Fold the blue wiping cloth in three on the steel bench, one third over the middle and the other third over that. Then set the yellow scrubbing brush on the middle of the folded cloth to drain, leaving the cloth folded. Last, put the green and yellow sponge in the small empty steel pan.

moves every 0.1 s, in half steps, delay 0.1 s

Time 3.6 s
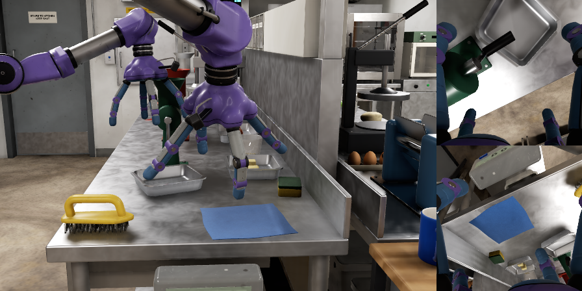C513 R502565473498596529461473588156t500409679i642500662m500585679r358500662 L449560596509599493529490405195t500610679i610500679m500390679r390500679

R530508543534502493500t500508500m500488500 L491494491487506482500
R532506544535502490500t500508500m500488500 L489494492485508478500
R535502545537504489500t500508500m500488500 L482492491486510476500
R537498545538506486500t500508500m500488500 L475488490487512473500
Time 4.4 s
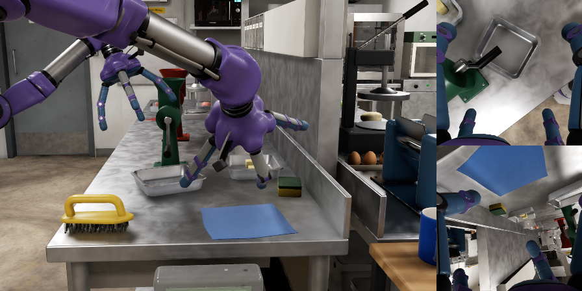C513 R517565492516568571458439567106t500430679i641500662m500556679r359500662 L440554591542587475507469405195t500610679i610500679m500390679r390500679

R539480530535522481500t500512500m500487500 L436488491502508477500
R534480526533524482500t500512500m500487500 L436490495504506480500
R530478521532526483500t500512500m500487500 L437496499507502486500
R526480517528530484500t500513500m500494500 L437500503509498491500
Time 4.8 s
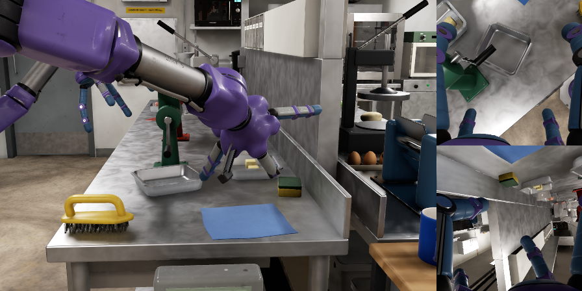C513 R525560498535546581459429558074t500446679i641500662m500540679r359500662 L426551589556579475498472404195t500610679i610500679m500390679r390500679

R518480514523530489500t500513500m500494500 L449502509509494496500
R509484509516524492500t500513500 L463504511506492499500
R504490505511520495500t500502499m500495498 L473506513505492502500
R501492502509520496500t500508496i502500498m500486494r498500498 L477506513505494502500
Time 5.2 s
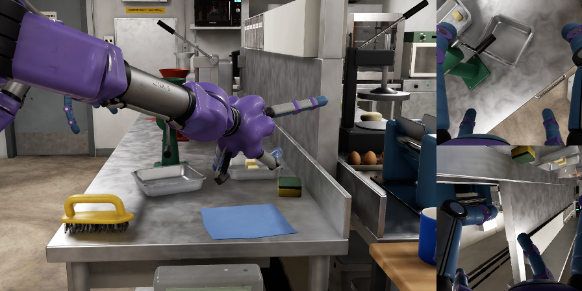C513 R529556500554531578464424555051t500463679i641500662m500533679r359500662 L416552591560578483501478403195t500610679i610500679m500390679r390500679

R498494501508520498500t500504499i504500496m500496498r496500496 L478506515505492502500
R497496499506520499500t500510497i502500498m500490496r498500498 L477508517505490502500
R496494497504520500500t500513495i499500501m500485492r501500501 L477508517506488504500
R491498500502522504500t500498502i504500496m500508503r496500496 L475508521507488505500
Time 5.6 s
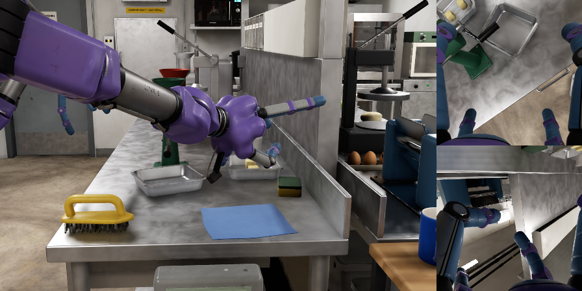C513 R529554500565527571471422555032t500471676i640500663m500523675r360500663 L411553595560579490508482402195t500610679i610500679m500390679r390500679

R484504499499524507500t500494504i505500496r495500496 L474510528507484505500
R476508500494526512500 L472512533506480508500
R473512495490524516500i505500496r495500496 L473512531506480508500
R471518496485520520500i505500496r495500496 L476510529506482508500
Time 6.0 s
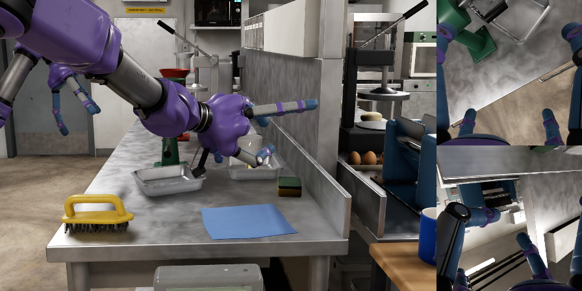C513 R526555499575532558487421560044t500468678i642500661m500532678r358500661 L405555601557582501521487403195t500610679i610500679m500390679r390500679

R469522495484516521500 L480508527505486506500
R469526495480512523500 L483506524505486506500
R472528493476508525500i502500498r498500498 L484504518504488505500
R474532492475504527500 L489502514504490503500
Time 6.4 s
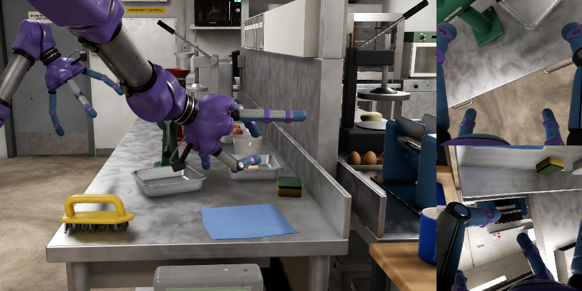C513 R520560498575547547503427569045t500467679i644500659m500533678r356500659 L401557607553584510531491405195t500610679i610500679m500390679r390500679

R476534492475500527500 L491504513504492503500
R480534490475498527500 L492504511504494503500
R484534490476494529500i503500497 L492502506
R485534492478492528500 L494500505501496502500
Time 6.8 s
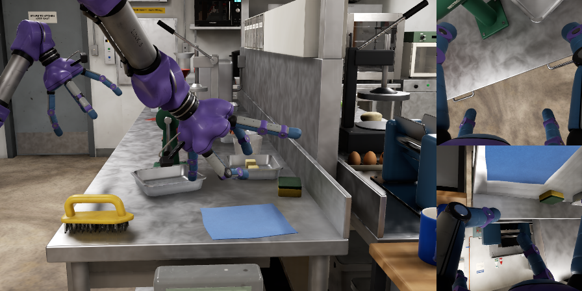C513 R514569495562570535517445581045t500467679i644500660m500533678r356500660 L399558610550585515537495407195t500610679i610500679m500390679r390500679

R487534491479490526500 L499500503
R487534491479488526500
R488532493480488527500
R488532494482486526500 L498500501
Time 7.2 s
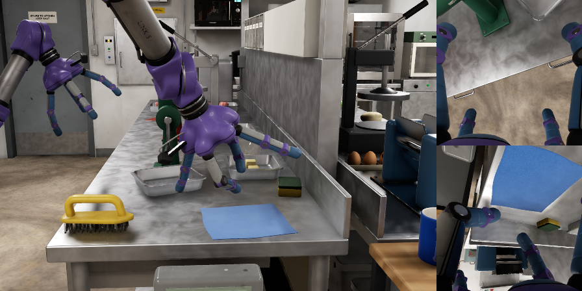C513 R511576492547584528519459589045t500467679i644500660m500533678r356500660 L398558610549586516539495408195t500610679i610500679m500390679r390500679

R489530496483484524500
R488528497484482523500
R488526499486482522500r497500497
R488524499488480521500
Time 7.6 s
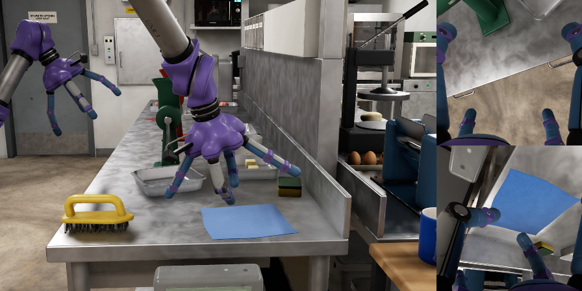C513 R508583491528593521515474595045t500467679i644500660m500533678r356500660 L398558610549586516539495408195t500610679i610500679m500390679r390500679

R487522502489480519500
R488520503491480518500
R489520505493478517500
R492516506493480514500
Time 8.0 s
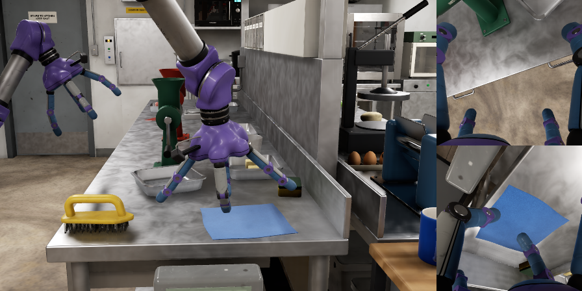C513 R505589491510598516502484599045t500467679i644500660m500533678r356500660 L398558610549586516539495408195t500610679i610500679m500390679r390500679

R495508504497488508500
hold
R499500498
hold
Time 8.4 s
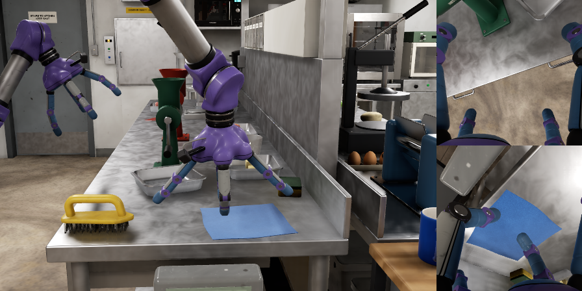C513 R503590492504599515495485599045t500467679i644500660m500533678r356500660 L398558610549586516539495408195t500610679i610500679m500390679r390500679

hold
hold
R503498496
R503494492501502502500
R504492489
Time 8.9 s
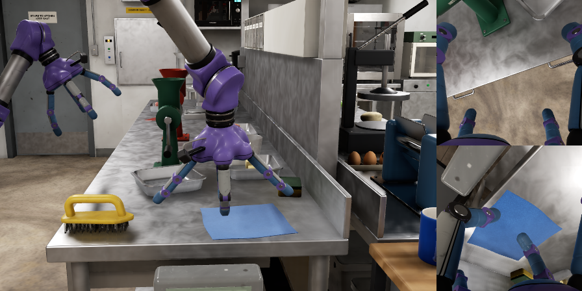C513 R504590492504599515495485599045t500467679i644500660m500533678r356500660 L398558610549585516539495408195t500610679i610500679m500390679r390500679

R503490488
R503490483499502503500
R503488479
R507486477501502502500
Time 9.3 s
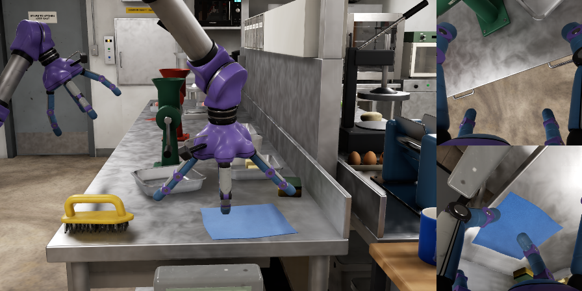C513 R504588488502599515497485599045t500467679i644500660m500533678r356500660 L398558610549585516539495408195t500610679i610500679m500390679r390500679

R505484473501504502500
R504484471500504504500
R505484469500502504500
R504484467500502504500
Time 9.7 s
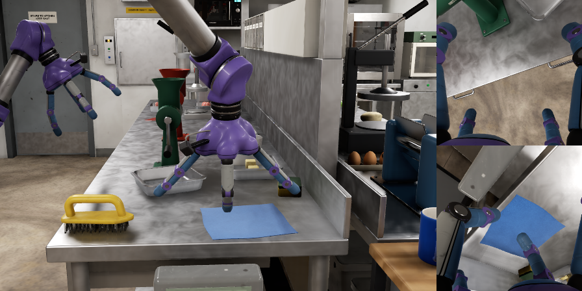C513 R505584483501599516499484599045t500467679i644500660m500533678r356500660 L398558610549585516539495408195t500610679i610500679m500390679r390500679

R505484464500504504500
R504484463500504504500
R502486462500504504500
R501486460500504504500
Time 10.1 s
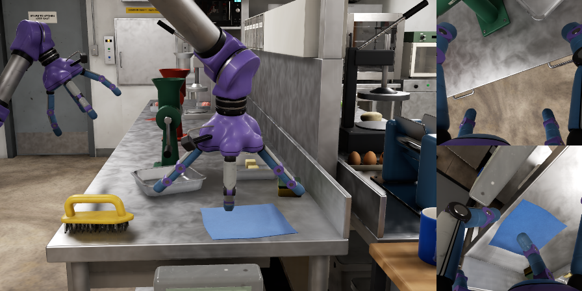C513 R506581475498599516502484599045t500467679i644500660m500533678r356500660 L398558610549585516538495408195t500610679i610500679m500390679r390500679

R501488460500502504500
R498490459500502504500
R496494460500502504500
R496496460501502506500
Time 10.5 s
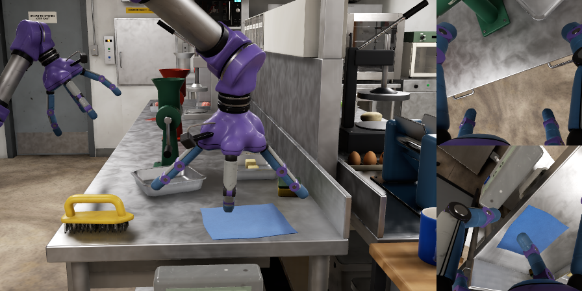C513 R506578466495598517505483598045t500467679i644500660m500533678r356500660 L398558610550585516538495408195t500610679i610500679m500390679r390500679

R495498462501502506500
R495500462500502504500
R494504465500502504500
R494508469500502504500
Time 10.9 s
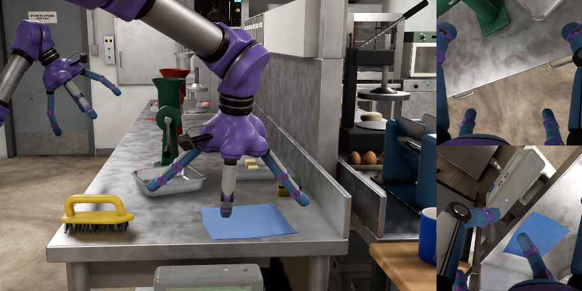C513 R505578458492598518507483598045t500467679i644500660m500533678r356500660 L398558610550585516538495408195t500610679i610500679m500390679r390500679

R492510473
R491512476502500504500
R492514479502500504500
R493516486499500503500
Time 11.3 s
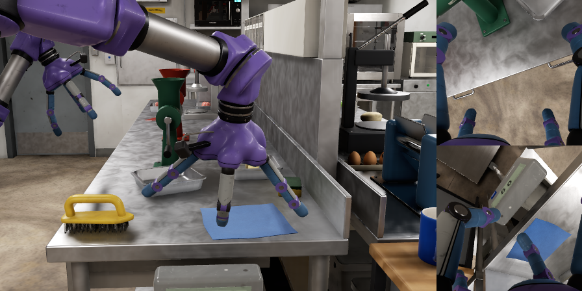C513 R503580452489598519508482598045t500467679i644500660m500533678r356500660 L398558610549585516538495408195t500610679i610500679m500390679r390500679

R491518491499500503500
R493518495 L500500500
R495520498500498500500
R493520503
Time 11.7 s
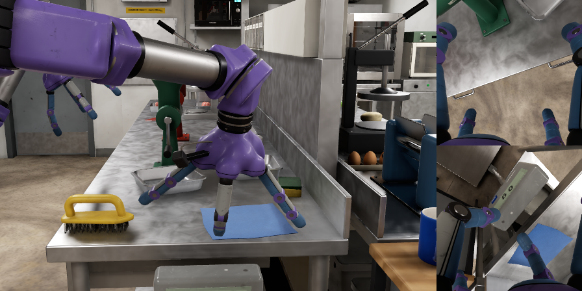C513 R502584450488597519508482598045t500467679i644500660m500533678r356500660 L398558610549585516539495408195t500610679i610500679m500390679r390500679

R494520510498498501500
R498518514498498501500
R500516522498496501500
R502514528499496498500
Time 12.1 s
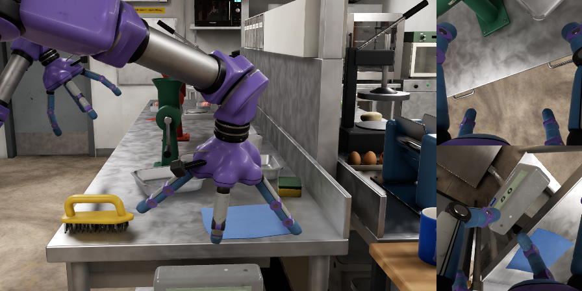C513 R501588453487598518506483598045t500467679i644500660m500533678r356500660 L398558610549586516539495408195t500610679i610500679m500390679r390500679

R500514529
R501510530500498496500
R501510535500496496500
R502508537500496496500
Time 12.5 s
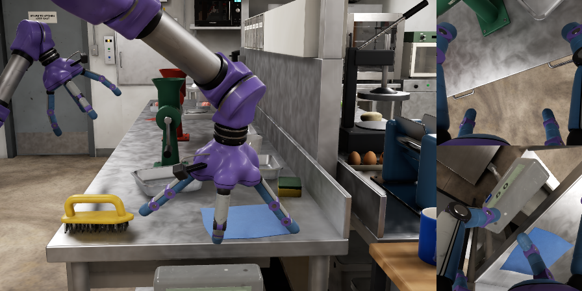C513 R501591458489598517504483598045t500467679i644500660m500533678r356500660 L398558610549586516539495408195t500610679i610500679m500390679r390500679

R503504539500498496500
R504500540500498496500
R502500541499498494500
R503498543499498494500
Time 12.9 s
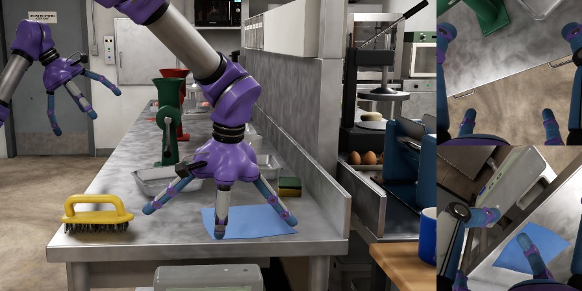C513 R501592467492598516501484599045t500467679i644500660m500533678r356500660 L398558610549586516539495408195t500610679i610500679m500390679r390500679

R503494543499498494500
R504492540499498494500
R503492539500498496500
R503492539500498496500
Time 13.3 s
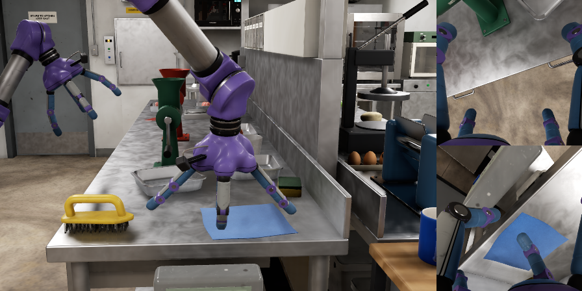C513 R502591476496599515499485599045t500467679i644500660m500533678r356500660 L398558610549586516539495408195t500610679i610500679m500390679r390500679

R502490537500498496500
R501488535500498496500
R502488532500498496500
R503490530500500496500
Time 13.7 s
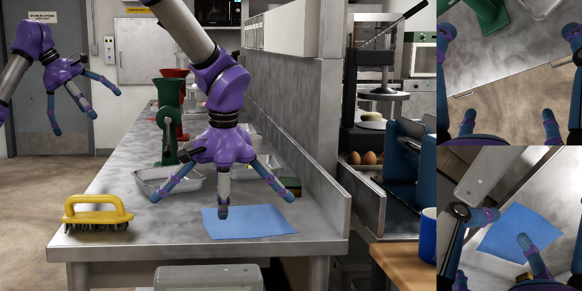C513 R503589484499599515497485599045t500467679i644500660m500533678r356500660 L398558610549586516539495408195t500610679i610500679m500390679r390500679

R501490526500500496500
R501490521500498496500
R501490520
R501492515501500497500
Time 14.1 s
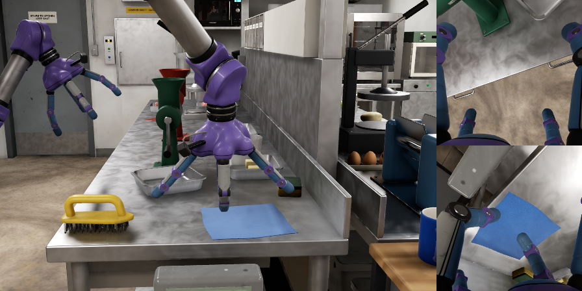C513 R503587490502599514496486599045t500467679i644500660m500533678r356500660 L398558610549586516539495408195t500610679i610500679m500390679r390500679

R501494511501500497500
R500496509
hold
hold
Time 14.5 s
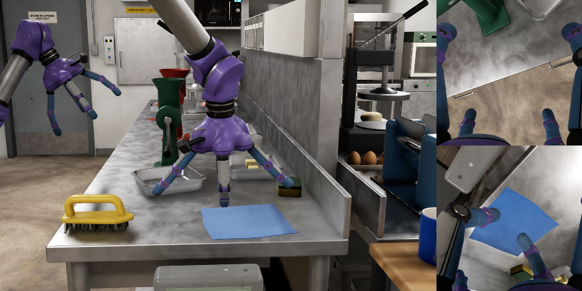C513 R503585492503599515495485599045t500467679i644500660m500533678r356500660 L398558610549586516539495408195t500610679i610500679m500390679r390500679

hold
hold
hold
R502500499
hold
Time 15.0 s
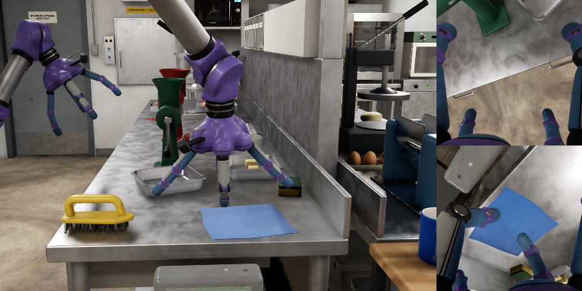C513 R503585492503599515495485599045t500467679i644500660m500533678r356500660 L398558610549585516539495408195t500610679i610500679m500390679r390500679

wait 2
R500498500
R502498499
R503496496
R503496492
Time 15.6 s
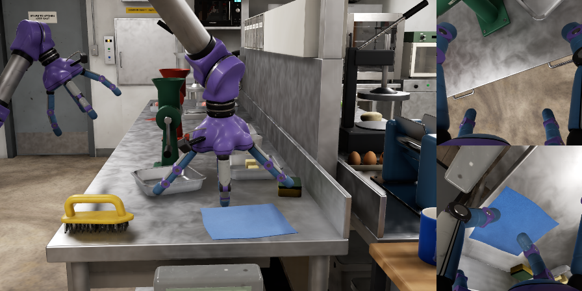C513 R504585492503599515495485599045t500467679i644500660m500533678r356500660 L398558610549585516539495408195t500610679i610500679m500390679r390500679

R504492489
R505490487500502500500
R507488483
R508488480501502502500
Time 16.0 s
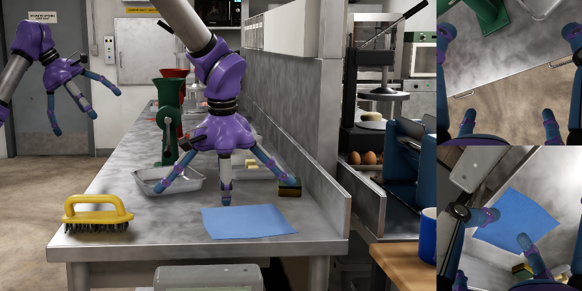C513 R505584490503599515496485599045t500467679i644500660m500533678r356500660 L398558610549585516539495408195t500610679i610500679m500390679r390500679

R509486478
R510484475
R510482471500502500500
R511484468501502502500
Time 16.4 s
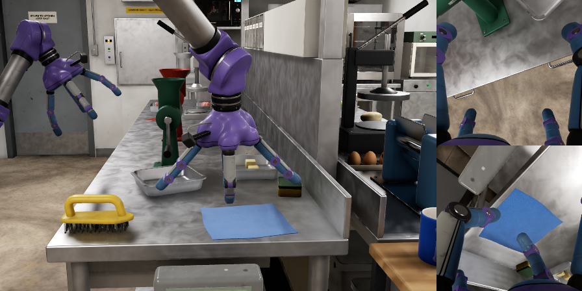C513 R506581485503599515497485599045t500467679i644500660m500533678r356500660 L398558610549585516539495408195t500610679i610500679m500390679r390500679

R512484465501502502500
R511482464
R511482462501504502500
R510484460
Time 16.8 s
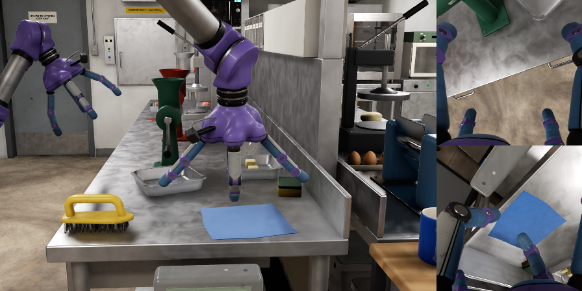C513 R509577478502599516499484599045t500467679i644500660m500533678r356500660 L398558610549585516538495408195t500610679i610500679m500390679r390500679

R511488457499504503500
R508488456
R508490456499502503500
R507492455501502502500
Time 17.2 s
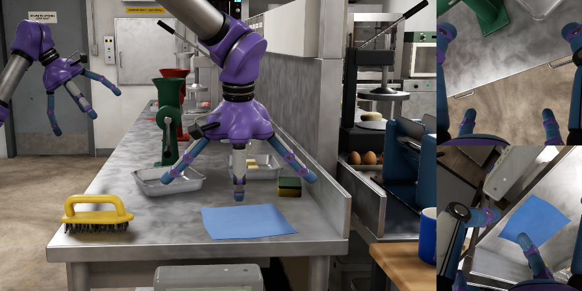C513 R511574470501599516501484599045t500467679i644500660m500533678r356500660 L398558610549585516538495408195t500610679i610500679m500390679r390500679

R507496455501504502500
R505498455
R504502458499502503500
R503504461499502503500
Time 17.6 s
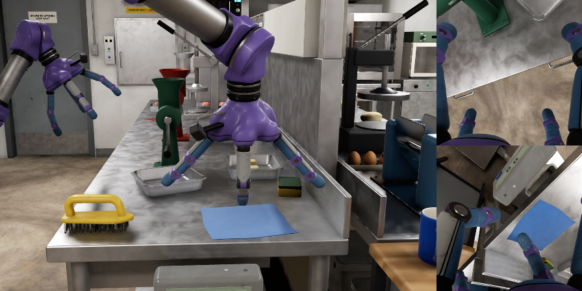C513 R512572459500598517503483598045t500467679i644500660m500533678r356500660 L398558610550585516538495408195t500610679i610500679m500390679r390500679

R503508461499502503500
R502512463
R500516467498502501500
R500518471498502501500
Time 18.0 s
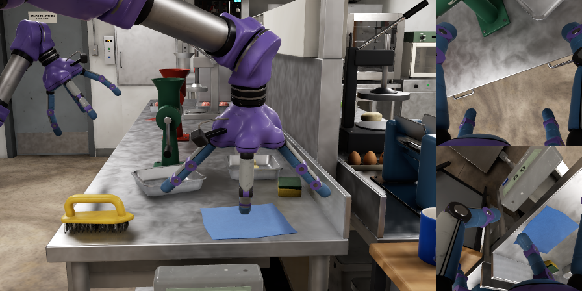C513 R513574451499598517505483598045t500467679i644500660m500533678r356500660 L398558610549585516538495408195t500610679i610500679m500390679r390500679

R500520476499502503500
R499522480
R499524485498502501500
R499526489
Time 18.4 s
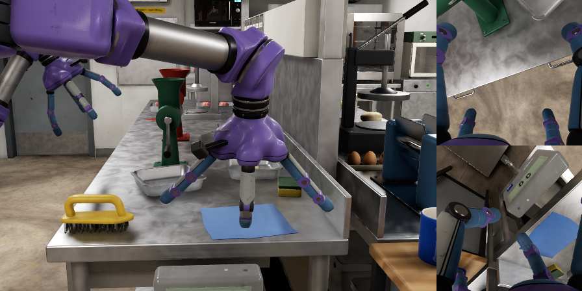C513 R513577446498599517506483598045t500467679i644500660m500533678r356500660 L398558610549585516539495408195t500610679i610500679m500390679r390500679

R500526496498500501500
R498528501
R499528507496500502500
R502526514
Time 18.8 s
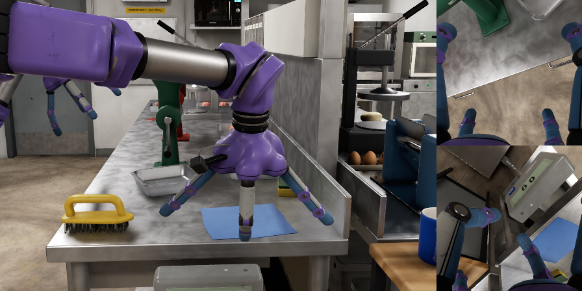C513 R513583444498599517507484598045t500467679i644500660m500533678r356500660 L398558610549585516539495408195t500610679i610500679m500390679r390500679

R503526525496498500500
R504528531
R501522530499498498500
R502518532499498498500
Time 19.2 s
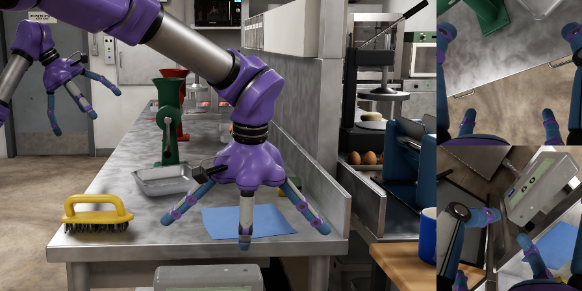C513 R513590448497599514506486599045t500467679i644500660m500533678r356500660 L398558610549586516539495408195t500610679i610500679m500390679r390500679

R502516537496498497500
R504514540496498497500
R501510544
R502506546498498496500
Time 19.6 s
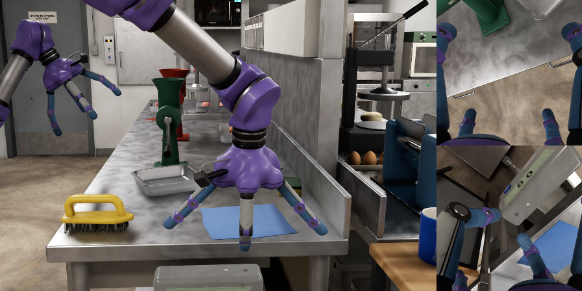C513 R513593455498599512505488599045t500467679i644500660m500533678r356500660 L398558610549586516539495408195t500610679i610500679m500390679r390500679

R503504547498496496500
R502502550498496496500
R502498550496498497500
R499494549497498495500
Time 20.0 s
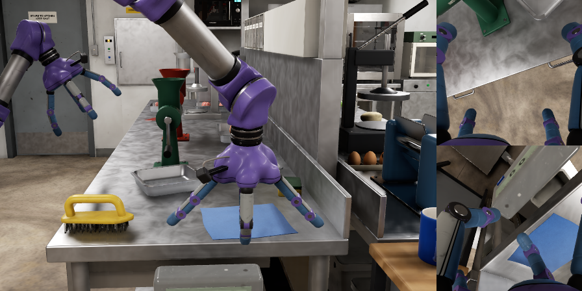C513 R514594466500599510502490599045t500467679i644500660m500533678r356500660 L398558610549586516539495408195t500610679i610500679m500390679r390500679

R499492549497496495500
R501492548498496496500
R501490548498498496500
R499486545498498496500
